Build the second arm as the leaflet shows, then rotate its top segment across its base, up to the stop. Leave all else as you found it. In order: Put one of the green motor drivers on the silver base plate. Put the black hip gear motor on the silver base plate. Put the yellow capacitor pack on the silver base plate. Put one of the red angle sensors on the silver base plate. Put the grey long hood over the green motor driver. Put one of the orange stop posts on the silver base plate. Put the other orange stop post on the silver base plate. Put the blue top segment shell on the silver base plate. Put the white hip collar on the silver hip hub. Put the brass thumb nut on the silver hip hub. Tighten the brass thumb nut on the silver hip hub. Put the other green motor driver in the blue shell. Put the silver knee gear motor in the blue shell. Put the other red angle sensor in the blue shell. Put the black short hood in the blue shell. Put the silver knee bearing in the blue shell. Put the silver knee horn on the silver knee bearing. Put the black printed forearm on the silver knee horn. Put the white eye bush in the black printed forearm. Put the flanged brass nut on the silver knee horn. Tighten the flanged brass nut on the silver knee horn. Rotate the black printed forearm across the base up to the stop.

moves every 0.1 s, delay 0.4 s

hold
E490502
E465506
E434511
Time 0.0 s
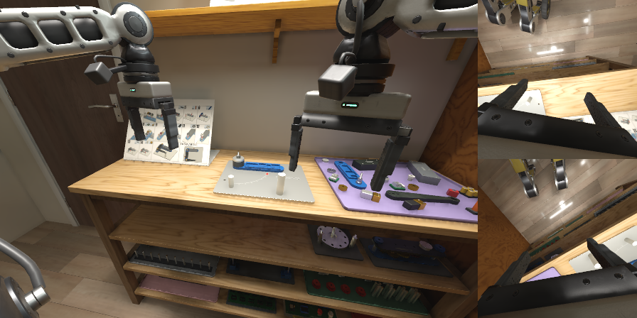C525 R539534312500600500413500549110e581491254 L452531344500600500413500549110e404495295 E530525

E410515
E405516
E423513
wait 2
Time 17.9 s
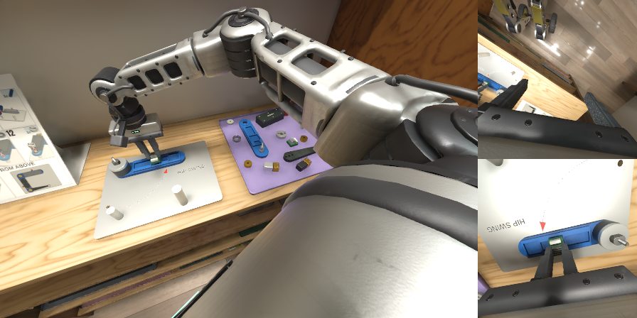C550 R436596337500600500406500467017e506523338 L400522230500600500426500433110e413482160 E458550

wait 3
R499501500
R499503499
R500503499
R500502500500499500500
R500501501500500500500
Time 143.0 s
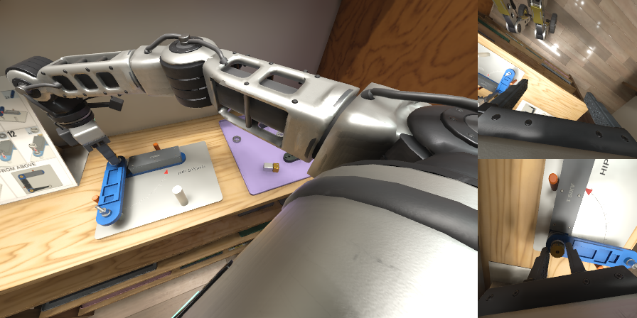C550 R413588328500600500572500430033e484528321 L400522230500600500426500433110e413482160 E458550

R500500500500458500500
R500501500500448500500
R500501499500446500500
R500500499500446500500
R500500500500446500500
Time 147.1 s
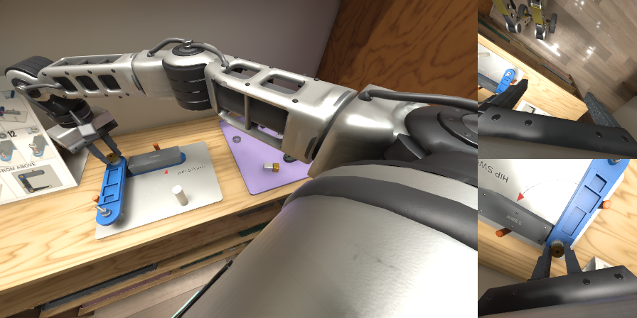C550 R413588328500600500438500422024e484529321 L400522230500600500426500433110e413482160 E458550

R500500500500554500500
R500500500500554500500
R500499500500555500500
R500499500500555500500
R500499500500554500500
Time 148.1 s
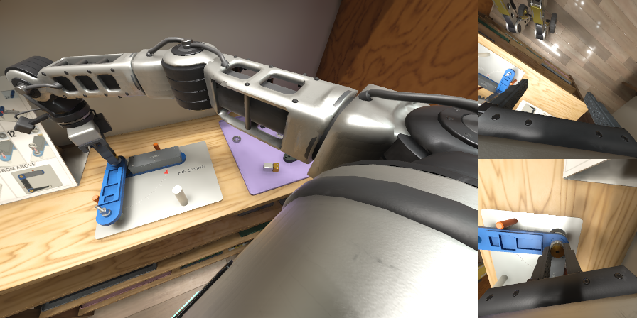C550 R413588328500600500456500590024e484529321 L400522230500600500426500433110e413482160 E458550

R500499500500555500500
R500499500500554500500
R500499500500554500500
R500499500500554500500
R500499500500554500500
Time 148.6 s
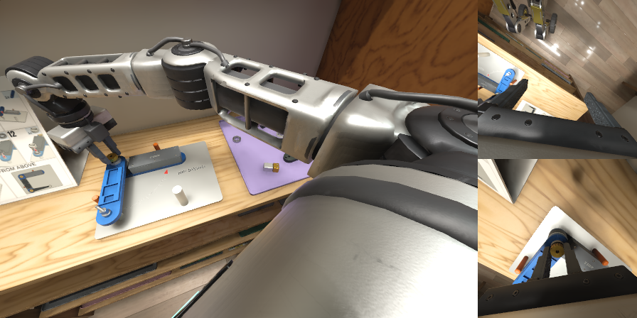C550 R413588328500600500552500585024e484529321 L400522230500600500426500433110e413482160 E458550

R500499500500554500500
R500499500500555500500
R500499500500555500500
R500499500500551500500
R500499500500532500500
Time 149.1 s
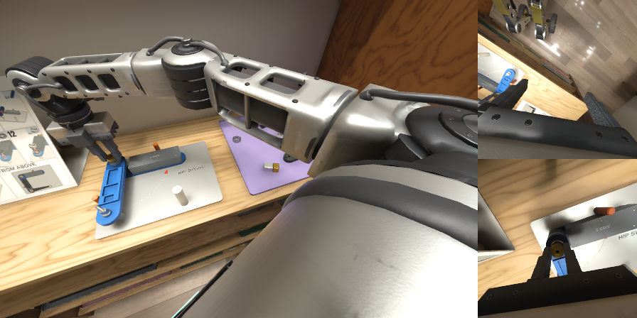C550 R413588328500600500600500502024e484529321 L400522230500600500426500433110e413482160 E458550

hold
hold
hold
R500499500500500500510
R500499500500500500508
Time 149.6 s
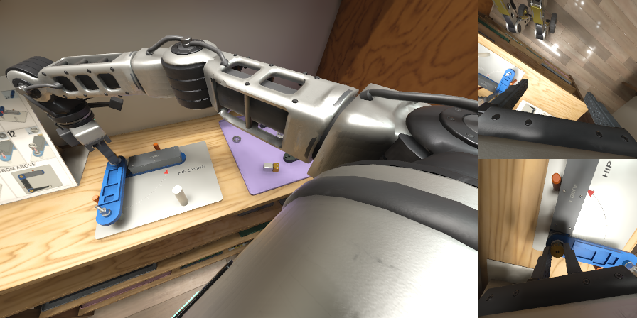C550 R413588328500600500573500432024e484528321 L400522230500600500426500433110e413482160 E458550

hold
hold
R500501500500488500500
R500500500500467500500
R500500500500451500500
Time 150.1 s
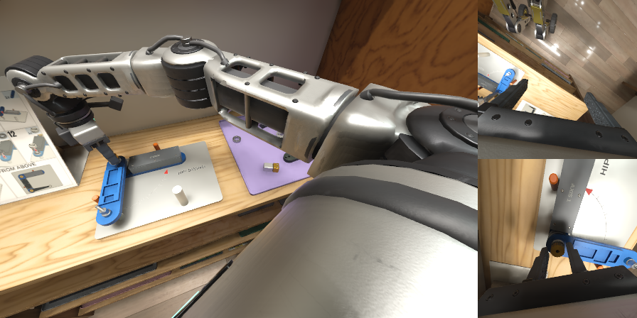C550 R413588328500600500572500430032e484528321 L400522230500600500426500433110e413482160 E458550

R500500500500446500500
R500500500500446500500
R500500500500446500500
R500500499500446500500
R500500499500446500500
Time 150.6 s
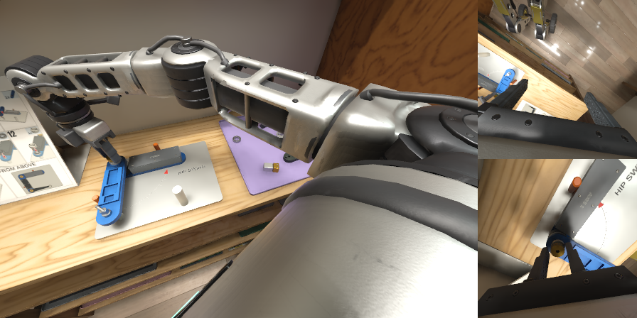C550 R413588328500600500597500476032e484529321 L400522230500600500426500433110e413482160 E458550

R500500500500446500500
R500500500500446500500
R500500500500446500500
R500500500500445500500
R500500500500445500500
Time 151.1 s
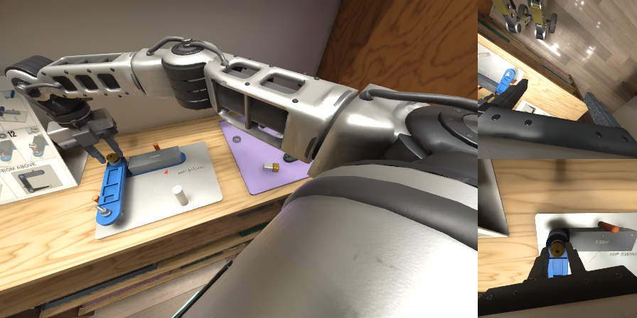C550 R413588328500600500579500561032e484529321 L400522230500600500426500433110e413482160 E458550

R500500500500446500500
R500500500500446500500
R500500500500446500500
R500500500500446500500
R500500501500446500500
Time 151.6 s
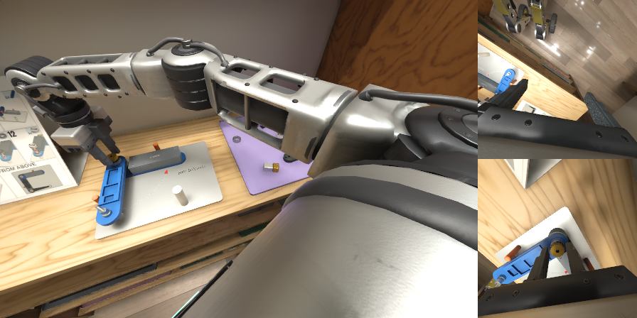C550 R413588328500600500481500598032e484529321 L400522230500600500426500433110e413482160 E458550

R500500501500446500500
R500500500500446500500
R500500499500446500500
R500500500500446500500
R500500500500446500500
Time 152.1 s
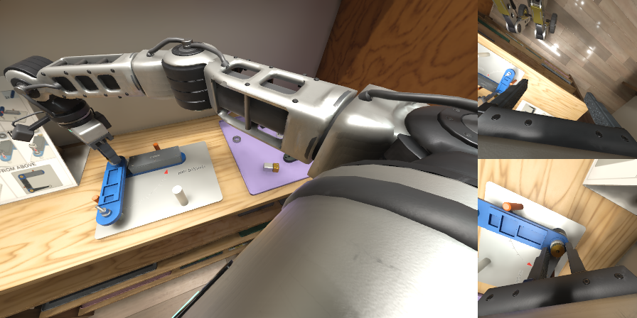C550 R413588328500600500407500537032e484529321 L400522230500600500426500433110e413482160 E458550

R500500500500446500500
R500500500500445499500
R500500500500445499500
R500500500500458500500
R500500500500480500500
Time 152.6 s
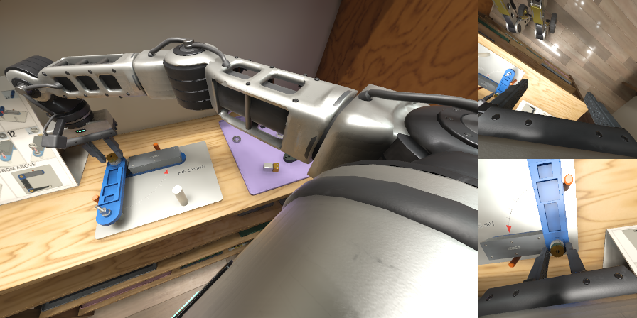C550 R413588328500600500419500441032e485529321 L400522230500600500426500433110e413482160 E458550

R500500500500495500500
hold
R500500500500500500467
hold
hold
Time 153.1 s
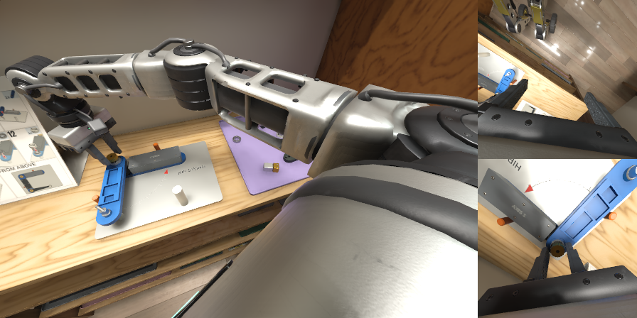C550 R413588328500600500474500403032e484529321 L400522230500600500426500433110e413482160 E458550

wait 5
R500501500
hold
hold
R500501500500522500500
R500501500500545500500
R500501500500554500500
R500501500500554500500
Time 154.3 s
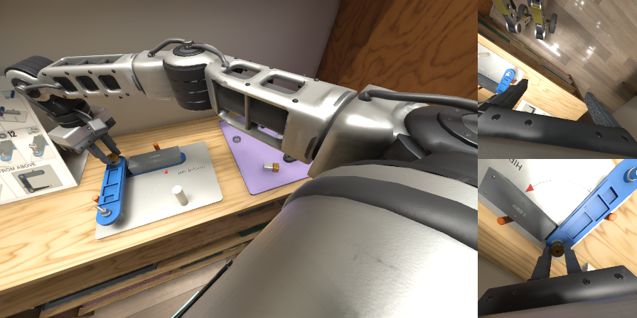C550 R413588328500600500475500403024e484529321 L400522230500600500426500433110e413482160 E458550

R500501500500554500500
R500501500500554500500
R500501500500554500500
R500501500500554500500
R500501500500555500500
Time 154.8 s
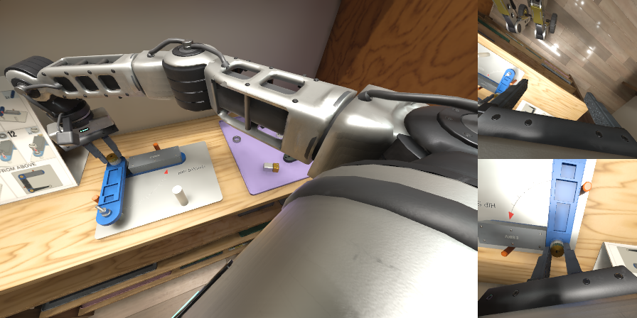C550 R413588328500600500412500452024e484529321 L400522230500600500426500433110e413482160 E458550

R500501500500555500500
R500501500500554500500
R500501500501554500500
R500501500501554500500
R500501500500554500500
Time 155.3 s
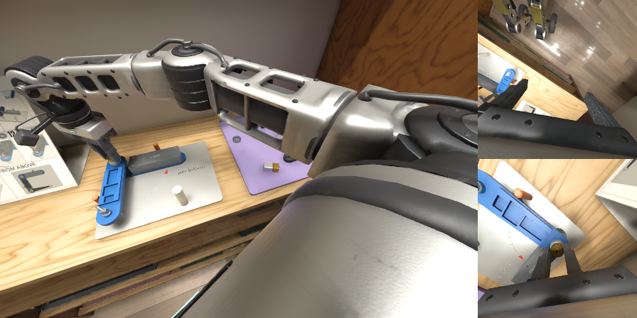C550 R413588328500600500413500549024e484529321 L400522230500600500426500433110e413482160 E458550

R500501500500554500500
R500501500500554500500
R500501500500554500500
R500501500500555500500
R500501500500555500500
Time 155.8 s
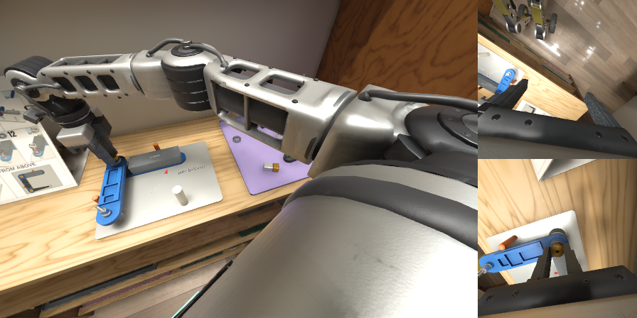C550 R413588328500600500484500599024e484529321 L400522230500600500426500433110e413482160 E458550

R500501500501554500500
R500500500501554500500
R500500500500554500500e501496501
R500500500500555500500
R500500500500555500500
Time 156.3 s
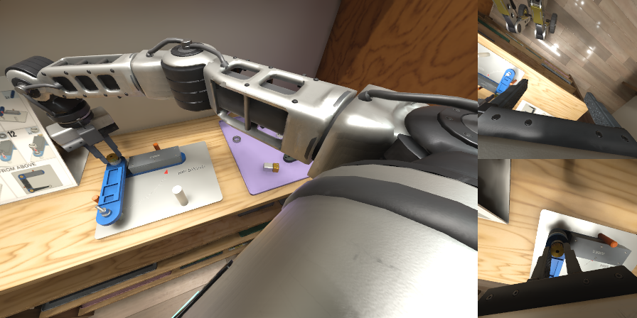C550 R413588328500600499581500558024e484529321 L400522230500600500426500433110e413482160 E458550

R500500500500555500500
R500500500500551500500
R500500500500533500500
R500500500500513500500
hold
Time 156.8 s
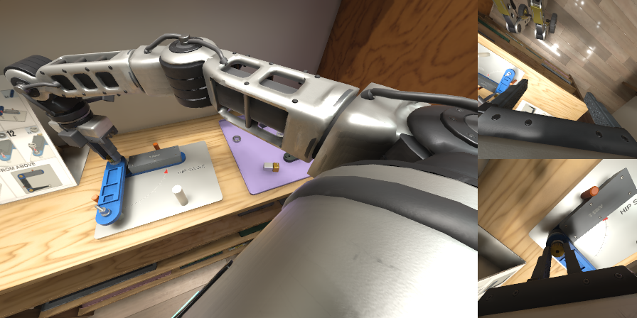C550 R413588328500600500596500473024e484528321 L400522230500600500426500433110e413482160 E458550

hold
R500500500500500500510
hold
hold
hold
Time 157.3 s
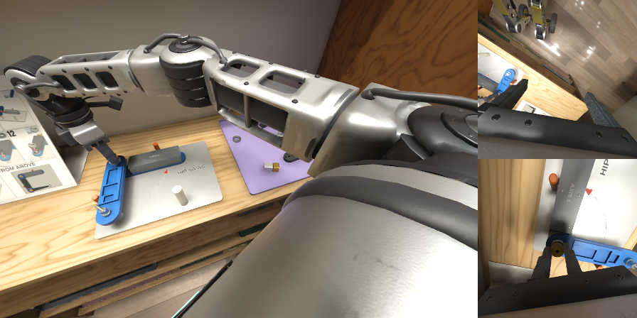C550 R413588328500600500572500431024e484528321 L400522230500600500426500433110e413482160 E458550

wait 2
R501487500
R505476501500501500494
R522478506500502500500
R540487510500503500500
R552495513500505500500
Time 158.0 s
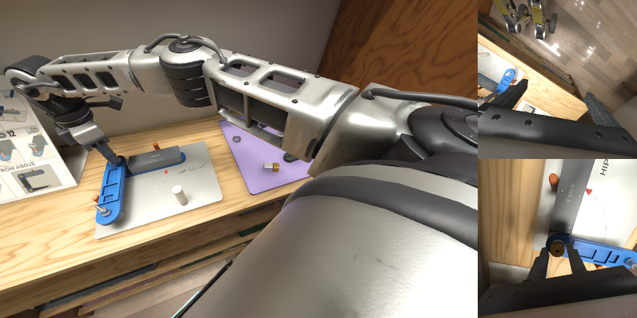C550 R413588328500600500572500431034e484527321 L400522230500600500426500433110e413482160 E458550

R559502514500506500500
R563507515499506500500
R565508516499505500500
R565508515499505499500
R565508515499506499500
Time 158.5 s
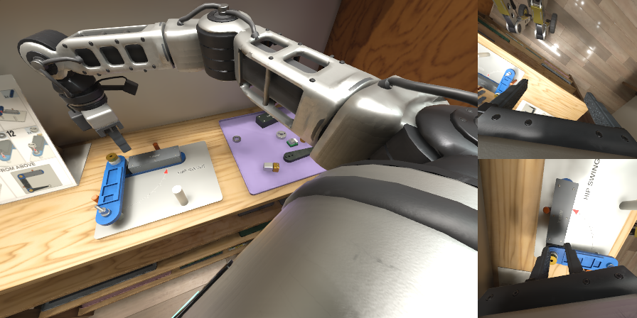C550 R430580332500600501568501426028e506521338 L400522230500600500426500433110e413482160 E458550

R565508515500506499500e564502506
R565509515500506499500e563501500
R564508515499506499500
R564508516499506499500
R565509515500505499500
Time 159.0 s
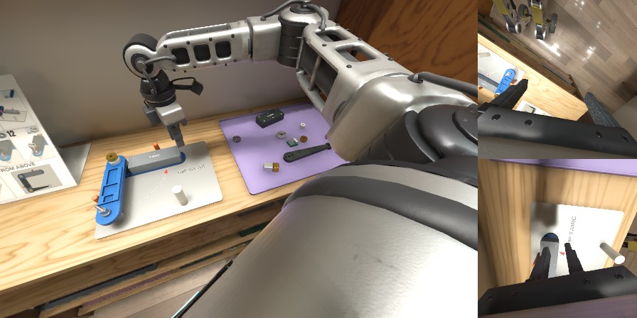C550 R464583341499600500560501420028e540522347 L400522230500600500426500433110e413482160 E458550

R564508515500505499500
R564507515500506500500
R564507515500506500500
R563508515500506499500
R563508515500506499500
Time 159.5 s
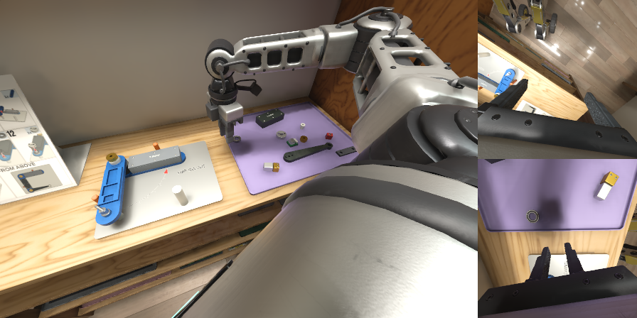C550 R499588349500600500551500414028e574526340 L400522230500600500426500433110e413482160 E458550

R561509515500505499500
R558511514500505500500e527506466
R543514511500504500500
R523516506
R508513502
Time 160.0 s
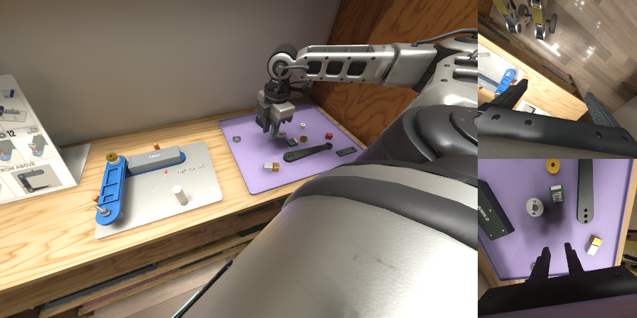C550 R533592357500600500541500409028e598529321 L400522230500600500426500433110e413482160 E458550

hold
hold
R500500500
hold
hold
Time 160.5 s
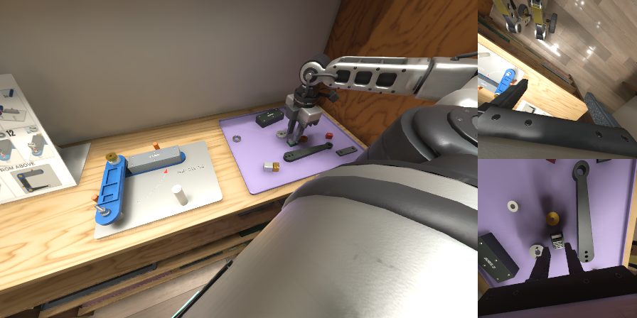C550 R549598361499600500537500407028e603530314 L400522230500600500426500433110e413482160 E458550

R501506499500501500500
R501511499
R501512500500501500500
R500509500
R500506500
R500502500
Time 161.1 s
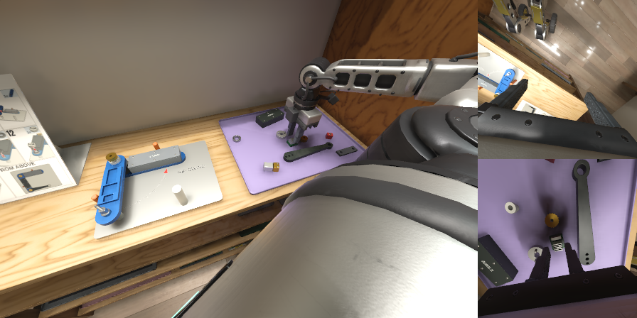C550 R549601360500600500537500407028e603530315 L400522230500600500426500433110e413482160 E458550

hold
R500499500500500500471
hold
hold
hold
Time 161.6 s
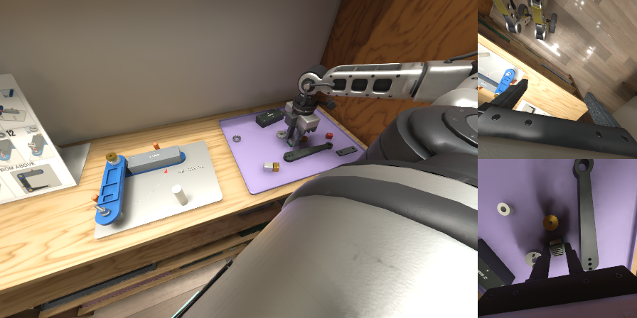C550 R549603360500600500536500407028e602529315 L400522230500600500426500433110e413482160 E458550

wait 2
R494491498500496500500
R487483494500491500500
R471483487500480500500
R455487480500469500500
R445490476500462499500
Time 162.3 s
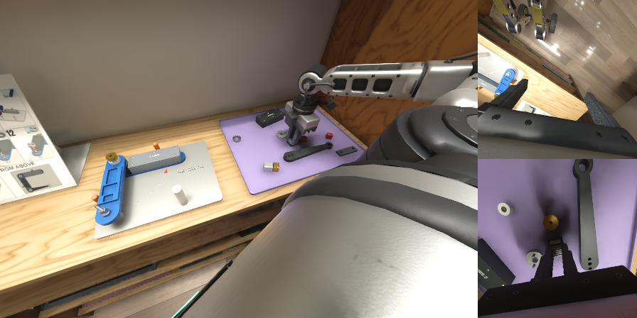C550 R549603360500600500537500407017e602529315 L400522230500600500426500433110e413482160 E458550

R442492475500459500500
R441492475499459500500e461495536
R441492474499459500500e455492535 Le499499499
R441492474500459500500e449492533
R442491474500459501500e444493528
